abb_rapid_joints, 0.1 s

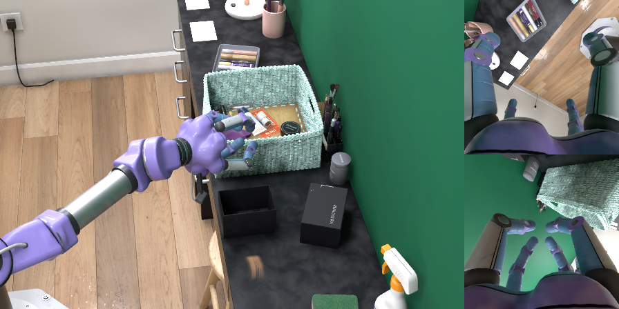R joints -19 52 117 27 -23 -37, 624 -382 221, 93 19 -32, -9 95 30, 35, tips 0 -30 176, 24 0 175, 0 24 175, -24 0 175. L joints 73 -6 38 56 -145 127, 785 180 338, 0 0 -100, -45 -89 0, 195, tips 0 110 179, 110 0 179, 0 -110 179, -110 0 179. Camera -45 -1481 1367, 37 63 -68, 86 -50 0
T_ROB_R: MoveAbsJ [-19.0,52.0,117.0,26.6,-22.6,-36.6], vmax, fine, tool0;
T_ROB_R: g_MoveTo 34.8;
T_ROB_R: Set_thumb [0.0,-30.1,175.9];
T_ROB_R: Set_index [24.3,-0.1,174.7];
T_ROB_R: Set_middle [0.0,24.3,174.7];
T_ROB_R: Set_ring [-24.4,-0.1,174.6];
T_ROB_L: MoveAbsJ [73.0,-6.4,38.4,55.8,-145.2,126.6], vmax, fine, tool0;
T_ROB_L: g_MoveTo 195.4;
T_ROB_L: Set_thumb [0.0,109.8,178.8];
T_ROB_L: Set_index [109.9,0.0,178.8];
T_ROB_L: Set_middle [0.0,-109.9,178.8];
T_ROB_L: Set_ring [-109.9,0.0,178.8];

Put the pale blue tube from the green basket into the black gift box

T_ROB_R: MoveAbsJ [-12.3,40.8,118.8,35.4,-40.3,-51.1], vmax, fine, tool0;
T_ROB_R: g_MoveTo 45.8;
T_ROB_R: Set_thumb [0.0,-34.1,178.9];
T_ROB_R: Set_index [33.3,-0.1,178.7];
T_ROB_R: Set_middle [0.0,33.3,178.7];
T_ROB_R: Set_ring [-33.4,-0.1,178.7];
T_ROB_L: MoveAbsJ [73.0,-6.3,38.5,55.9,-145.2,126.5], vmax, fine, tool0;
